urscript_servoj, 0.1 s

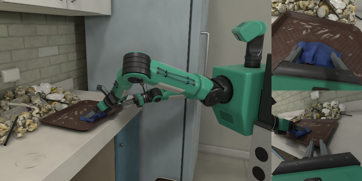R joints 72 -21 -87 62 37 -16 -145, 542 476 35, 27 94 -23, 96 -28 0, 20. L joints 18 113 -43 118 -144 46 98, 476 682 24, 57 53 -63, 68 -73 0, 100. Torso joints 541. Camera -737 995 481, 87 -41 -25, -43 -90 0
servoj([1.2588, -0.3746, -1.5264, 1.0744, 0.6464, -0.2734, -2.5327]) # right
rq_move(209) # right
servoj([0.3082, 1.9733, -0.7557, 2.0583, -2.5074, 0.7995, 1.7052]) # left
rq_move(23) # left
set_torso([0.541])

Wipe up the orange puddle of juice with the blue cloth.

servoj([1.2644, -0.3773, -1.5376, 1.0684, 0.6602, -0.2780, -2.5326]) # right
servoj([0.3058, 1.9709, -0.7577, 2.0533, -2.4947, 0.7929, 1.7039]) # left
rq_move(22) # left
